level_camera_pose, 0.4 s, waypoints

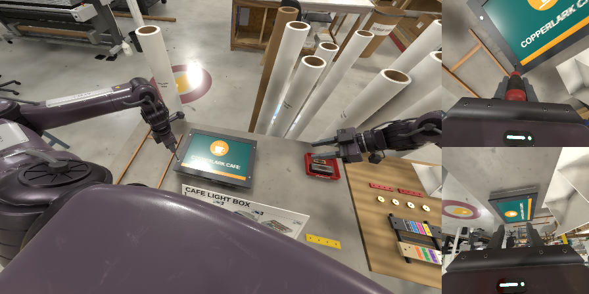R 350 468 284, -67 71 22, -31 -1 -95, 47. L -226 563 362, -1 100 1, 59 1 -81, 29. Base. Head 23 57. Camera 1643, 0 84 54, 100 0 0
R588617321433571522469499405047 L444641340499600501559501419029 B500500500 E500500

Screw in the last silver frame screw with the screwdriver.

L444641340500600501544501410000
